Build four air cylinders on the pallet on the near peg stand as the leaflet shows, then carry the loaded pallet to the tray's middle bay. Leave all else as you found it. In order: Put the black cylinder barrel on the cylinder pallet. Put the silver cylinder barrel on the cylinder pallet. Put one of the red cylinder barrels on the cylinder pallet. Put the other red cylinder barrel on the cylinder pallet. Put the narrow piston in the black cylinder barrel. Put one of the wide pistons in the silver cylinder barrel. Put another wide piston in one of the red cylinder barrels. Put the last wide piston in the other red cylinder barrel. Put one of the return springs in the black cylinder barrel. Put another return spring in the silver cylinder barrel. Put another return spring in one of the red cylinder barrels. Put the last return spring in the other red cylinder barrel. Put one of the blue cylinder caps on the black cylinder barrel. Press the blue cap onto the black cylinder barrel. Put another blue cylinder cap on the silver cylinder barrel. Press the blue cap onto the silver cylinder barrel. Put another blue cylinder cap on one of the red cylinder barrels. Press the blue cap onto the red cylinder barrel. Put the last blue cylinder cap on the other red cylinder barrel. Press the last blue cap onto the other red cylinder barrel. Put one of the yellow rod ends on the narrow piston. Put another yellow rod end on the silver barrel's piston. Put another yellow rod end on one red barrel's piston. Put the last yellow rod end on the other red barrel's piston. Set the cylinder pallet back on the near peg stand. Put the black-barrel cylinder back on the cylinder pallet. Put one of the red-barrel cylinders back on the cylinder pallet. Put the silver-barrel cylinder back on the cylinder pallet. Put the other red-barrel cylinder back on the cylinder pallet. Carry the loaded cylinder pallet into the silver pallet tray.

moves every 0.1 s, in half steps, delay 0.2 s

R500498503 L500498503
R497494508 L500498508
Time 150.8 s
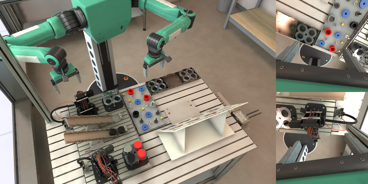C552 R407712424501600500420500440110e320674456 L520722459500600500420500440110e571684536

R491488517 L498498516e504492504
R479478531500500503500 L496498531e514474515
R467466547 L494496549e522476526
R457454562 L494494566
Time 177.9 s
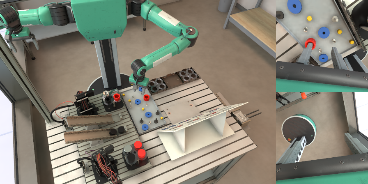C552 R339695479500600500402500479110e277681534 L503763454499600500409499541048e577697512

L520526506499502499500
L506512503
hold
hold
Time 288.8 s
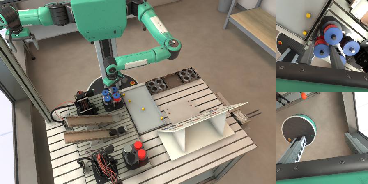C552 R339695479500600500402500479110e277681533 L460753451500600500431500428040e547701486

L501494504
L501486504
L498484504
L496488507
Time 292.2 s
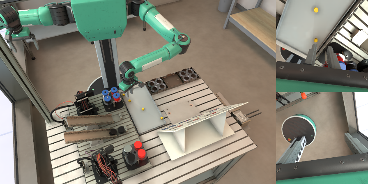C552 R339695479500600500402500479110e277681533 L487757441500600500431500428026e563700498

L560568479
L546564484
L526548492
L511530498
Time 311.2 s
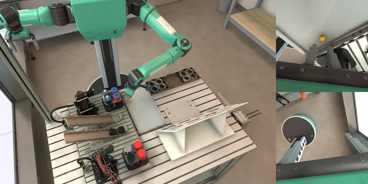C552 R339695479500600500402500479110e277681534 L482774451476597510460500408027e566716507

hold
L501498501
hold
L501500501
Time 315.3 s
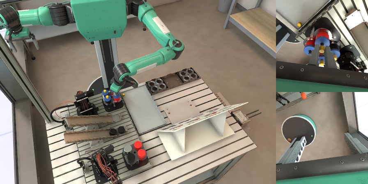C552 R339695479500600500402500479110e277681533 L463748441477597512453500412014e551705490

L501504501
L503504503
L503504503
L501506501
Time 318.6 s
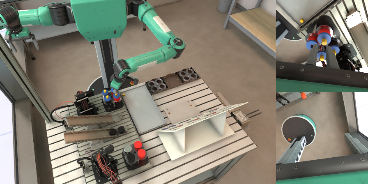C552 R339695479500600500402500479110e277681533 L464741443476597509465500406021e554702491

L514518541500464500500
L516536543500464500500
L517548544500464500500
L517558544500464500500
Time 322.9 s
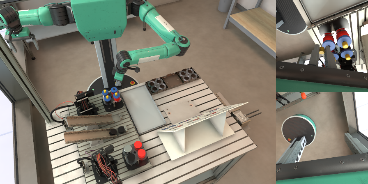C552 R339695479500600500402500479110e277682533 L464743455475597507476501403014e559703495

L485508487499532501500
L490518490500528500500
L496524496500522500500
L500522500499514499500
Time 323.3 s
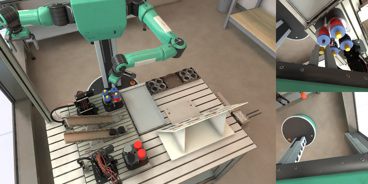C552 R339695479500600500402500479110e277682533 L460744452477597513453500412014e553703491

hold
L500502503
hold
hold
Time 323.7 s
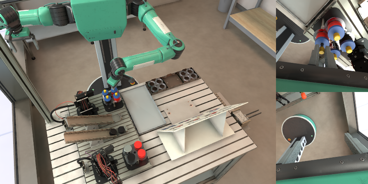C552 R339695479500600500402500479110e277682533 L460747451478597513448500415014e552704490

L503500503
L503504503
L501506501
L501506501
L500504503
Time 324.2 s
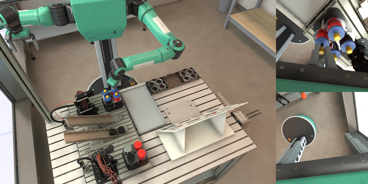C552 R339695479500600500402500479110e277682533 L460748451479597513448500415014e552705491

L501504504
L501504501
L501506501
L501506501
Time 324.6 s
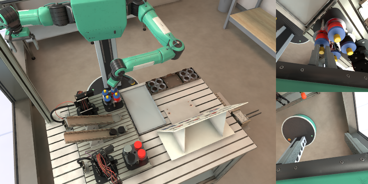C552 R339695479500600500402500479110e277682533 L460749451478597513448500415014e552705491

L503504503
L503506503
L501508501
L501512501500500500500
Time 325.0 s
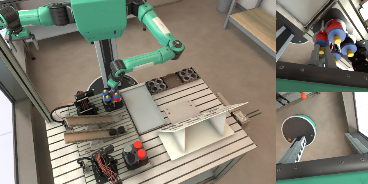C552 R339695479500600500402500479110e277682533 L460750451478597513448500415014e552706491

L503516503
L503516503500500500500
hold
hold
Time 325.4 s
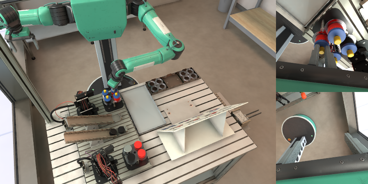C552 R339695479500600500402500479110e277681533 L460751451478597513448500415014e552706491

L501506504
L501500504
L501494504
L501490504
hold
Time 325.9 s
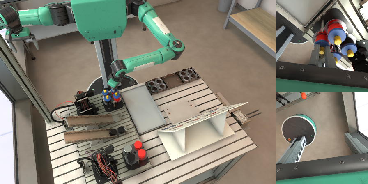C552 R339695479500600500402500479110e277682533 L460751451478597513448500415014e552706491

L501494501
hold
hold
L501502501
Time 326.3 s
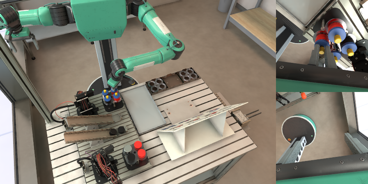C552 R339695479500600500402500479110e277682533 L460749451478597513448500415014e552706491

L500506503
L501506504
L503504503500500500510
L501500501500500500507
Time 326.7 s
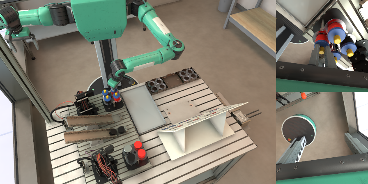C552 R339695479500600500402500479110e277682533 L459750451478597514448500415014e552706491

L501498501
L501486501500502500500
L503474503499504499500
L498462504496512496500
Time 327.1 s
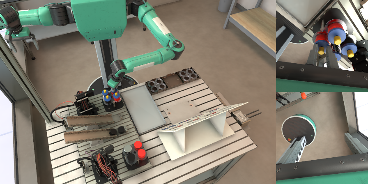C552 R339695479500600500402500479110e277682533 L460750451478597514447500415021e552706491

L494456503495522494526
L490462501492530491500
L487474501490532490540
L486486502490534490528
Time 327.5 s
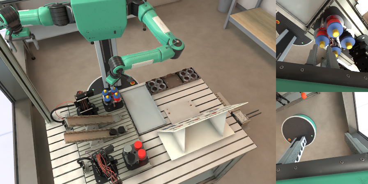C552 R339695479500600500402500479110e277682533 L459743451483598513438500422042e549700487

L486496502490534490537
L484504501489534491500
L486512500487534493510
L487518501489532494500
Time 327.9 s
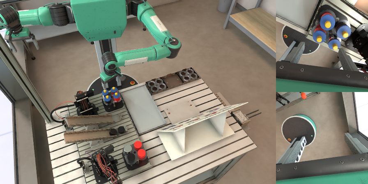C552 R339695479500600500402500479110e277682533 L455741451494599509420500440105e543696483

L490520501490526495500
L496518501492518497500
L499514501496512498500
hold
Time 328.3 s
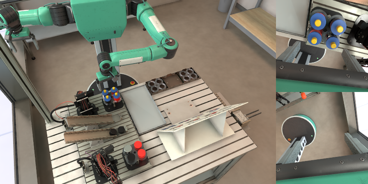C552 R339695479500600500402500479110e277681533 L452745451499600502409500459106e540696482

hold
hold
L501508501
L501518501497500500500
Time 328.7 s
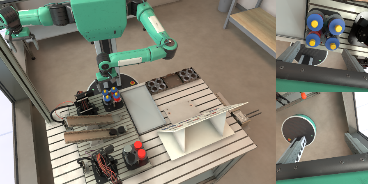C552 R339695479500600500402500479110e277681533 L452746451500600501407500462106e540696482

L503534503
L503544503
L501548501
L501542501
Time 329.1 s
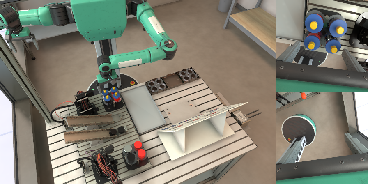C552 R339695479500600500402500479110e277682533 L452753451500600500407500462106e540700483

L500528503
L500516503500500500500
L501510504
L503508503
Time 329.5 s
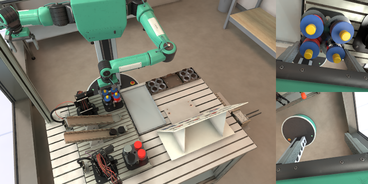C552 R339695479500600500402500479110e277681533 L452760451500600500407500462106e540703483

hold
hold
L503504503500500500479
hold
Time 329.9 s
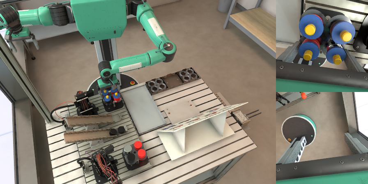C552 R339695479500600500402500479110e277681533 L452760451500600500407500462106e540704483

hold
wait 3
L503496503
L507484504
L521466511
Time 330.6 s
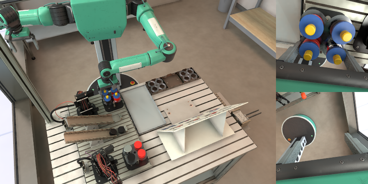C552 R339695479500600500402500479110e277681533 L452760451500600499407500462102e540704483

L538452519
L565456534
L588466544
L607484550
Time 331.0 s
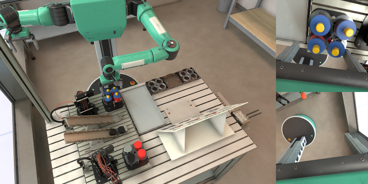C552 R339695479500600500402500479110e277681533 L458752454498600498407498463110e548699486

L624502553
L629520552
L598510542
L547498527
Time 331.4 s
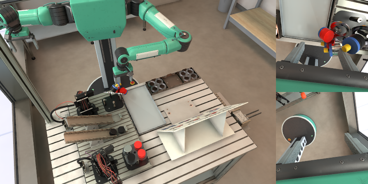C552 R339695479500600500402500479110e277681533 L477749464497600498407497463085e563697497

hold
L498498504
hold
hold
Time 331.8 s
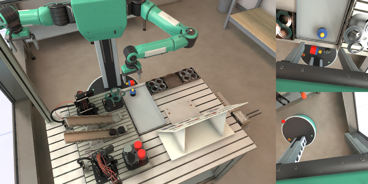C552 R339695479500600500402500479110e277682533 L486749468500600499407499462085e572696506

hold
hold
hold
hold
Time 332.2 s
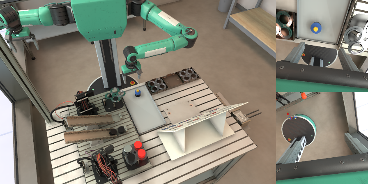C552 R339695479500600500402500479110e277682533 L487749468500600500407500462085e572696506

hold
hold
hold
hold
